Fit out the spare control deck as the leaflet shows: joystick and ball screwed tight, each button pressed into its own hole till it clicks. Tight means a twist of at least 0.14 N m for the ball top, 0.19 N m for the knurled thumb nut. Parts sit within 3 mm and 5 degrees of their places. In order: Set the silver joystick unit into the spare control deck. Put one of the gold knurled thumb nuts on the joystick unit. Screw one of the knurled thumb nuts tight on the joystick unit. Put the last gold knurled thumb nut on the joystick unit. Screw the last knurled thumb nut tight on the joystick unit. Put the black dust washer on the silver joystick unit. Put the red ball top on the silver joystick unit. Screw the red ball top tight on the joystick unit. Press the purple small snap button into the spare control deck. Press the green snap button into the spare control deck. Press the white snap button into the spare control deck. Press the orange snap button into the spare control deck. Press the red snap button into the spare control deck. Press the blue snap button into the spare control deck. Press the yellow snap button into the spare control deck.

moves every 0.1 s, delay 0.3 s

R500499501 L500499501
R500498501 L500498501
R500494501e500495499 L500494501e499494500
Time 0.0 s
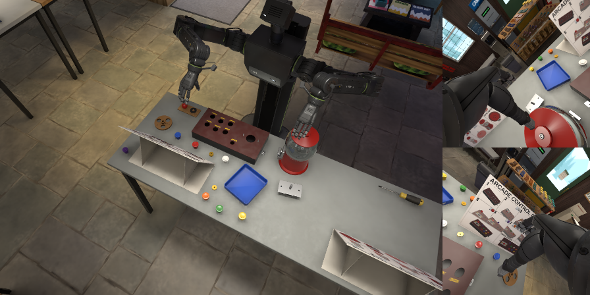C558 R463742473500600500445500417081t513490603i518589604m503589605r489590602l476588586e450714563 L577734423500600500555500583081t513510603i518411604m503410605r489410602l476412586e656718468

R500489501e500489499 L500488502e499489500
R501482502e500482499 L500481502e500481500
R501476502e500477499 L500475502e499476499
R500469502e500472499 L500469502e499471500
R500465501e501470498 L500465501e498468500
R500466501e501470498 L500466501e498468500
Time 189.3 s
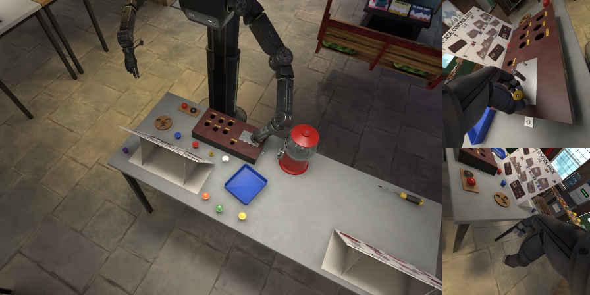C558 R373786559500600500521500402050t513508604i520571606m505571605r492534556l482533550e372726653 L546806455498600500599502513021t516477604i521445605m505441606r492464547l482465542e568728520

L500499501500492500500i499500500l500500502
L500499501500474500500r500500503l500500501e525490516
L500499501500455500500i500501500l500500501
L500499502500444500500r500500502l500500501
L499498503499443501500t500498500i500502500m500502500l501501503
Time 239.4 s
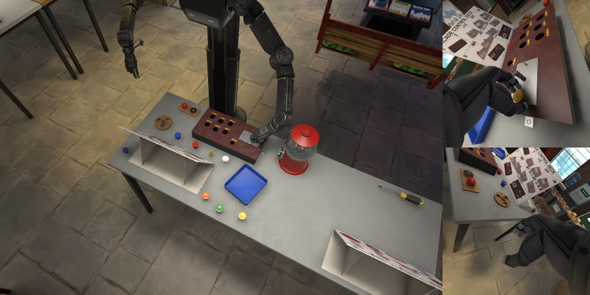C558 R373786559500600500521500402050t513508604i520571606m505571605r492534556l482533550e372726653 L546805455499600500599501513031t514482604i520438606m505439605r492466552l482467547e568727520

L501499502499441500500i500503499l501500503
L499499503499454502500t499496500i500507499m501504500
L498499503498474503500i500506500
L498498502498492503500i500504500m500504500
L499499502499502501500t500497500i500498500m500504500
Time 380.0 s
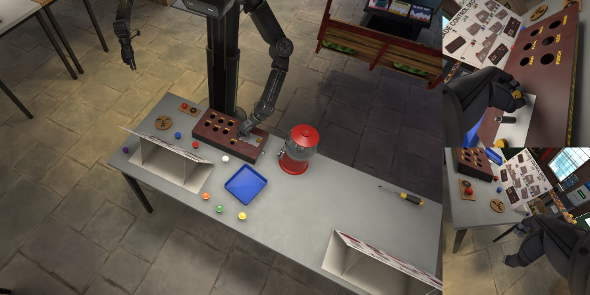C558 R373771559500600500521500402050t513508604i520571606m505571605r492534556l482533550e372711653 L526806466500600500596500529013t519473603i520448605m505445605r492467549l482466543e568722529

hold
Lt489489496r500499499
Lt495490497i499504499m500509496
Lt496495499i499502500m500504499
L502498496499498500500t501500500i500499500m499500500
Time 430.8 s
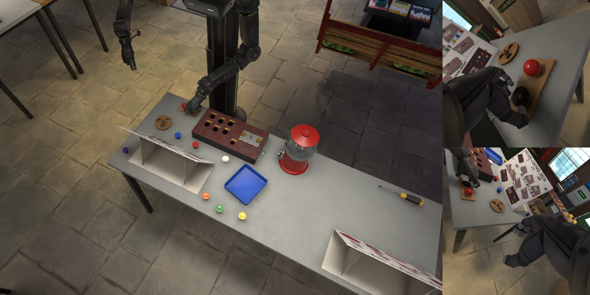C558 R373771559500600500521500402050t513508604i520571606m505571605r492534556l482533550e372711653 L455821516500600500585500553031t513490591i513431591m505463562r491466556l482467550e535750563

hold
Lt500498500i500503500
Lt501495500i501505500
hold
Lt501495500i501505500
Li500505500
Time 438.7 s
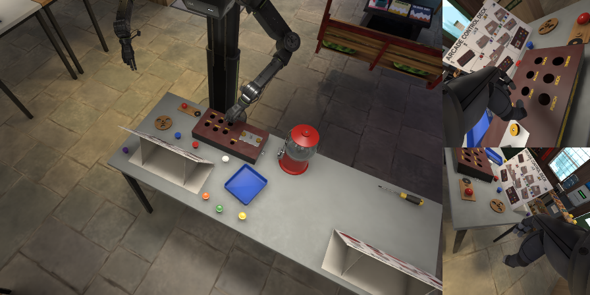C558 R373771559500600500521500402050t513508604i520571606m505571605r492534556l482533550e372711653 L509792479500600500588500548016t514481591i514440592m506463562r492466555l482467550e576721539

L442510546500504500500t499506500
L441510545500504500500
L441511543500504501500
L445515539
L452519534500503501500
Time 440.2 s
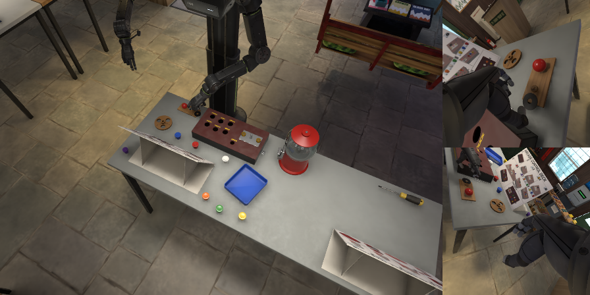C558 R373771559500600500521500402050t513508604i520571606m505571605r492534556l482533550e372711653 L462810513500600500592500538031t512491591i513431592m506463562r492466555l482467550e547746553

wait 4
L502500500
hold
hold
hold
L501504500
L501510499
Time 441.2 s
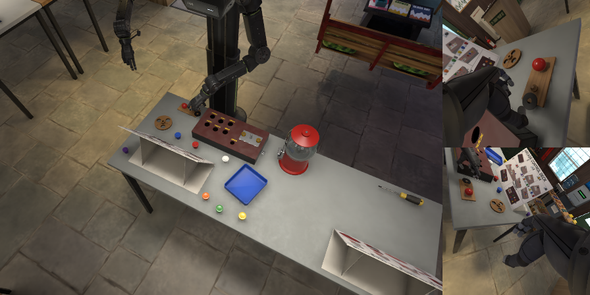C558 R373771559500600500521500402050t513508604i520571606m505571605r492534556l482533550e372711653 L462811512500600500592500538031t512491591i513431592m506463562r492466555l482467550e547746553

L500516498
L500520498
L500521499
L500521500
L500518501
L500515501
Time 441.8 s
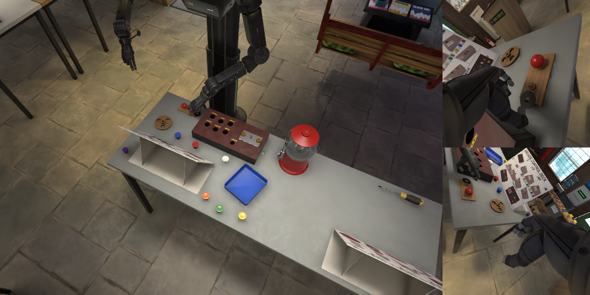C558 R373771559500600500521500402050t513508604i520571606m505571605r492534556l482533550e372711653 L462815512500600500592500538031t512491591i513431592m506463562r492466555l482467550e545746553

L501511500
L501508500
L501506500
hold
Li500499500
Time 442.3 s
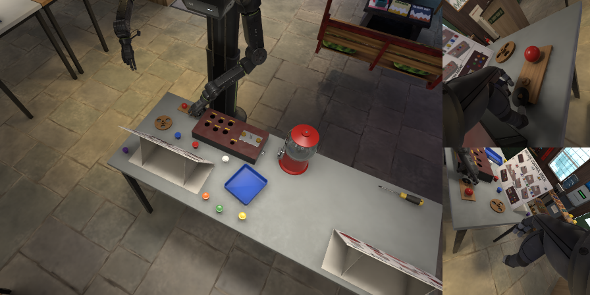C558 R373771559500600500521500402050t513508604i520571606m505571605r492534556l482533550e372711653 L461822512500600500592500538031t512491591i513431592m506463562r492466555l482467550e542747552

L502502501
Li500498500
Lt500497500i500502501
Lt501495500i501504501
hold
Lt501496500i500505501
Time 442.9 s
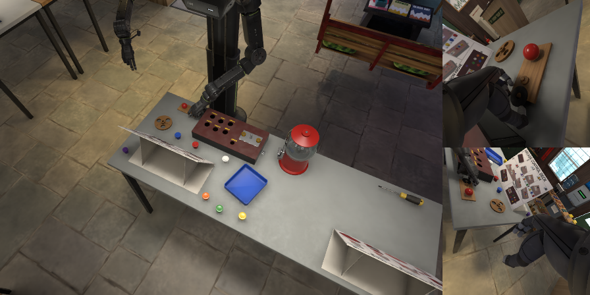C558 R373771559500600500521500402050t513508604i520571606m505571605r492534556l482533550e372711653 L461823512499600500592501538031t512491591i513431590m506463562r492466555l482467550e541747552

Lt500496500i500505501
Li500505501
Li500505501
Lt500503499i500500501
L502502501t500502499i500501500m500500499
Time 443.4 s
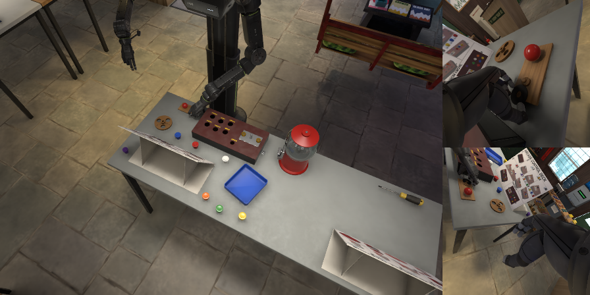C558 R373771559500600500521500402050t513508604i520571606m505571605r492534556l482533550e372711653 L461823511499600500592501538022t513484591i514437591m506463562r492466555l482467550e541747552

Lm500500498r500500499l500500499
Lt500499500i500501500
Lt500499500r500500498
Ll500500499
Lm500500499
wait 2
L502499501
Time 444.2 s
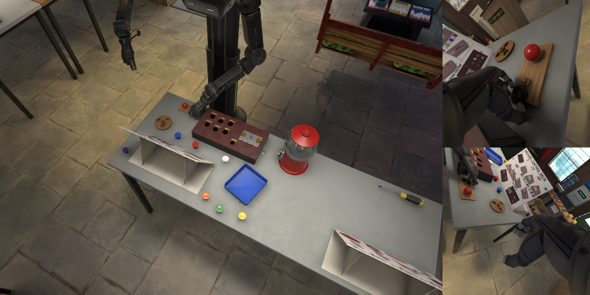C558 R373771559500600500521500402050t513508604i520571606m505571605r492534556l482533550e372711653 L461823511500600500592501538022t513485590i514438591m506463560r492466553l482467548e541747552

L502497501
L502494501
L501491501i500501500
L501489500i500501500
L501488500t501498500i500502500m500500503r500500502l500500502
L501486500t501496500i500504500
L501484500t501496500i501504500r500500502
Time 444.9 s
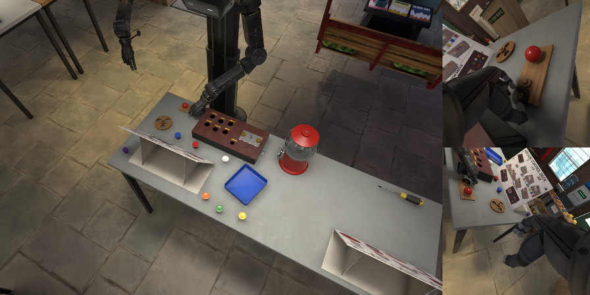C558 R373771559500600500521500402050t513508604i520571606m505571605r492534556l482533550e372711653 L461822512500600500592500538021t513485590i514439591m506463560r492466553l482467548e542747552

L501482500t501496500i501504500
L502483500t500496500i500504500
L501487500t500497500i500504500
Lt500497500i500504500
Lt500497500i500504500
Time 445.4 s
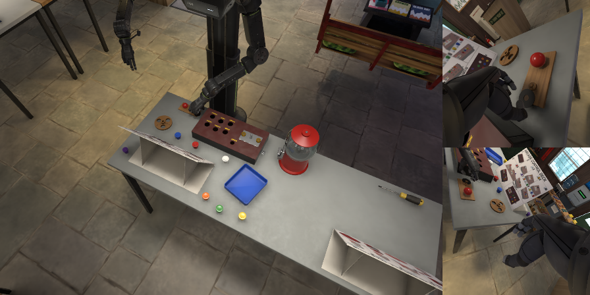C558 R373771559500600500521500402050t513508604i520571606m505571605r492534556l482533550e372711653 L461816512500600500592500538014t514480590i515444591m506463563r492466555l482467550e544746552

Lt500497500i500504500
Lt500496500i500504500
Lt500496500i500504500
Li500504500
Lt500497500i500504500
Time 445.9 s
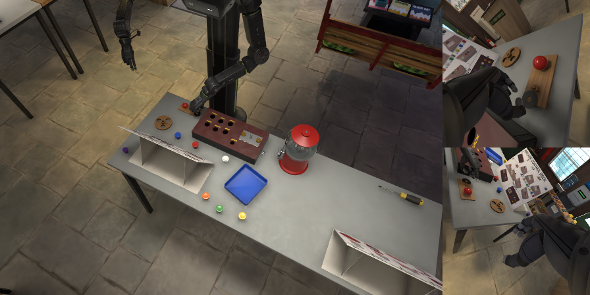C558 R373771559500600500521500402050t513508604i520571606m505571605r492534556l482533550e372711653 L461814511500600500592500538006t514475590i515450591m506463563r492466555l482467550e545746552

Lt500497500i500504500
Lt500496500i500504500
L501501501500502500500t500503500i499492500
L501502501500507501500t500510500i498485500
L501504501500511501500t499516500i498481500
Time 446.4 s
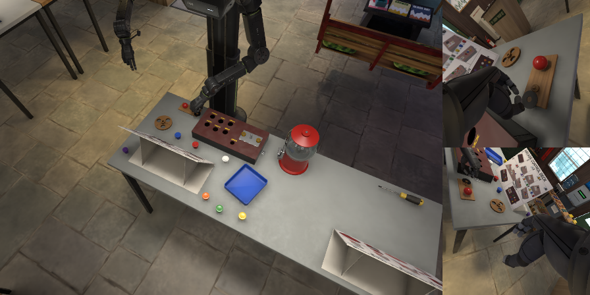C558 R373771559500600500521500402050t513508604i520571606m505571605r492534556l482533550e372711653 L461814511500600500592500538000t514471591i516456592m506463563r492466555l482467550e545746552

L501505501500514502500t499517501i498481500
L500506501500516502500t498512500
L500506502500516502500t499507500
L500506502500516502500e498493479
L501506501500516501500t500501500e497493481
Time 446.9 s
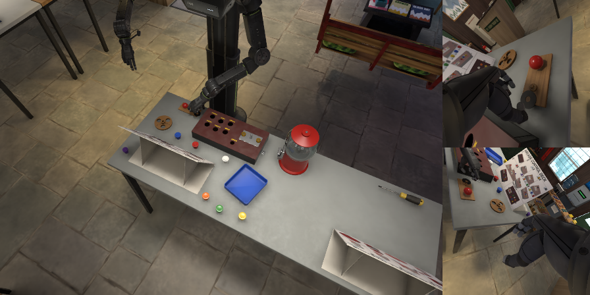C558 R373771559500600500521500402050t513508604i520571606m505571605r492534556l482533550e372711653 L461815512499600500596501528025t513487591i513434592m506463563r492466555l482467550e546745548

L501507501500515501500
L501509501500510501500
L501510501
L501510501
L501509500
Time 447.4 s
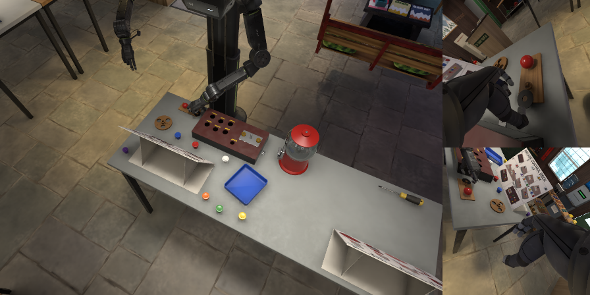C558 R373771559500600500521500402050t513508604i520571606m505571605r492534556l482533550e372711653 L461818512497600500600503507032t513491591i513430592m506463563r492466555l482467550e546742540

L501506501
L501504501
hold
hold
hold
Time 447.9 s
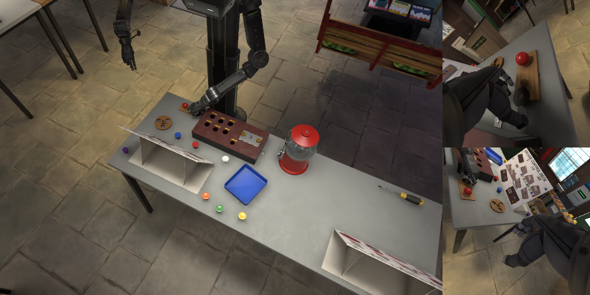C558 R373771559500600500521500402050t513508604i520571606m505571605r492534556l482533550e372711653 L461821512497600500600503504032t513491591i513430592m506463563r492466555l482467550e544742539

L501501501
L501503502
L501504503
L501505502
L501505501
L501504500
L501503500
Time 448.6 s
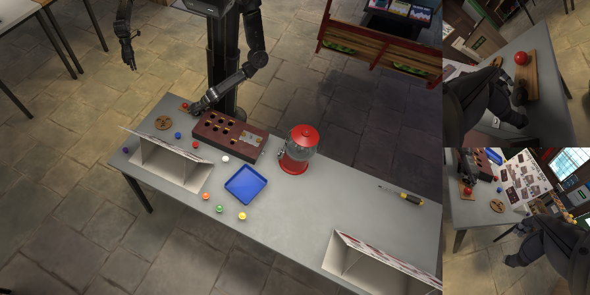C558 R373771559500600500521500402050t513508604i520571606m505571605r492534556l482533550e372711653 L461822513497600500600503504032t513491591i513430592m506463563r492466555l482467550e543742539

hold
hold
hold
Li499500501
Lt501498500i500503501
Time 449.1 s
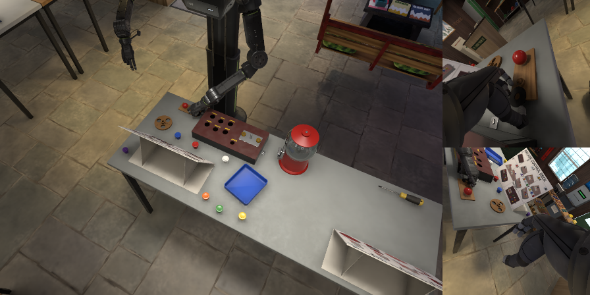C558 R373771559500600500521500402050t513508604i520571606m505571605r492534556l482533550e372711653 L461823513496600500600504504032t513491591i513431591m506463563r492466555l482467550e542742539

Lt501495500i500505501
hold
Li500505501
Lt500496500i500505501
hold
Lt500497499i500505500
Lt500503499
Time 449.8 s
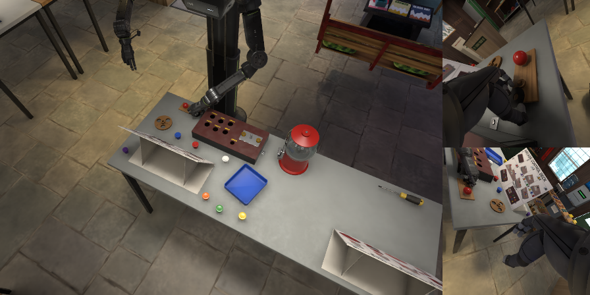C558 R373771559500600500521500402050t513508604i520571606m505571605r492534556l482533550e372711653 L460823513496600500600504504025t513487591i513434591m506463563r492466555l482467550e542742539

Li500505501
Li500504501
Lt500502500i501504501
Li501504501
Li500504501
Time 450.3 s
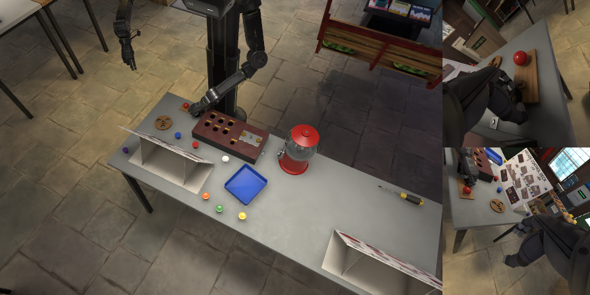C558 R373771559500600500521500402050t513508604i520571606m505571605r492534556l482533550e372711653 L461824513496600500600504504022t513486590i514440590m506463563r492466555l482467550e542742539

Lt500499500i500499501
Lt500496500i500501500m500500498r500500499l501500499
Lt500495500i500502500m500500497r500500497l501500498
Lt500497500i500502500m500500498r500500498
L502501500t499501500i500501500m500500501r500500501l500500501
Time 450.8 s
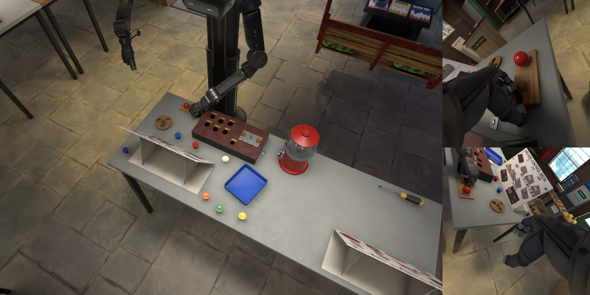C558 R373771559500600500521500402050t513508604i520571606m505571605r492534556l482533550e372711653 L461823513496600500600504504022t513488590i515445591m506463563r492466555l482467550e542742539

L502500500m500500502
Lt499502500i500501500m500500502
L502498500t498502500i500499500
L502496500t499503500i500498500
L502493501t500507504i499492500
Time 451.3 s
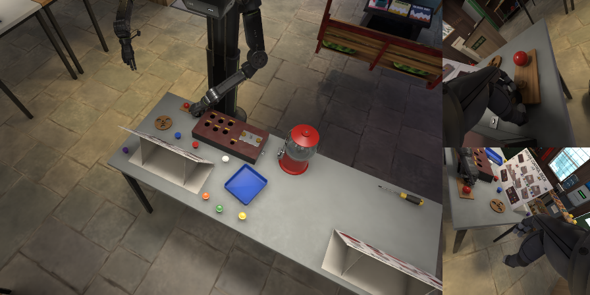C558 R373771559500600500521500402050t513508604i520571606m505571605r492534556l482533550e372711653 L461823513496600500600504504021t513487591i515444590m506463562r492466555l482467550e542742539

L501491501i498488501
L501491501t501503502
L501493501t500498498
L501495501t500496497
Lt500497497i500499500
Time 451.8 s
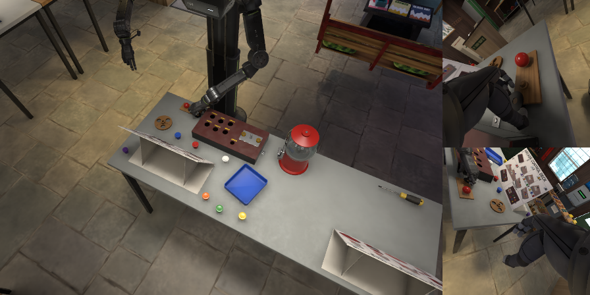C558 R373771559500600500521500402050t513508604i520571606m505571605r492534556l482533550e372711653 L461822513497600500600503504033t513494594i513434591m506463562r492466555l482467550e544742539

hold
hold
hold
L501500498500496500500
L501500496500491499500
L501500494500487498500
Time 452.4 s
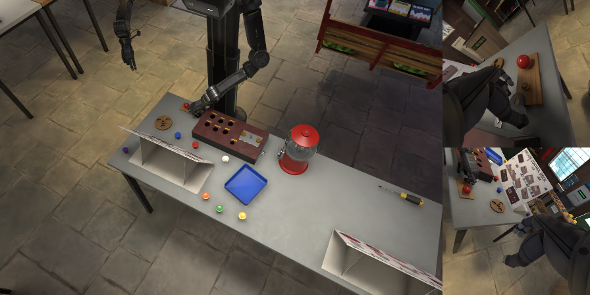C558 R373771559500600500521500402050t513508604i520571606m505571605r492534556l482533550e372711653 L461820513497600500600503504031t513491591i513431591m506463562r492466555l482467550e545742539

L501500493500485498500
L501500493500485498500
L501501493500486498500
L501502495500489499500
L501503497
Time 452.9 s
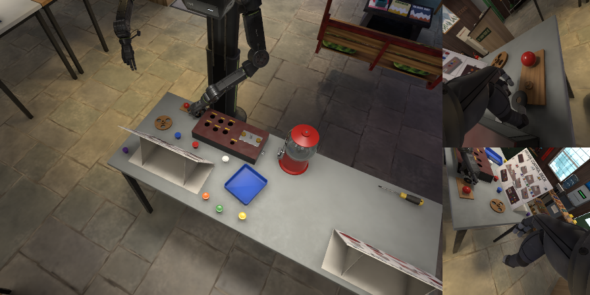C558 R373771559500600500521500402050t513508604i520571606m505571605r492534556l482533550e372711653 L461820511498600500599502517031t513491591i513431591m506463562r492466555l482467550e544743542

L501503499
hold
hold
hold
hold
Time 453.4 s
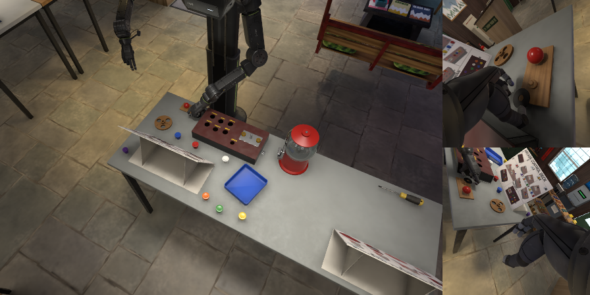C558 R373771559500600500521500402050t513508604i520571606m505571605r492534556l482533550e372711653 L461821509500600500596500528031t513491591i513431591m506463562r492466555l482467550e543745546

L503502501
L504503502
L504504501
L503504501
L502504500
L501504500
hold
